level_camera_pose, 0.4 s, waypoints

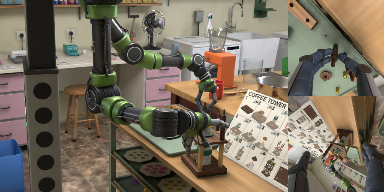R 214 500 1282, 39 62 68, -84 55 -3, 126, tips 0 -75 146, 12 74 147, -12 74 147. L 324 627 2007, -1 100 0, 92 1 -39, 14, tips 0 13 145, 12 -16 146, -12 -18 146. Base. Camera 725, 1 27 96, 100 -2 0
R553625571539562568416555497126t500500500i500500500m500500500 L581657752499600500592501461014t500500500i500500500m500500500 B500500500

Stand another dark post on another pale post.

R553625570 L581657752499600500592501461002t500491497i500507498m500506498
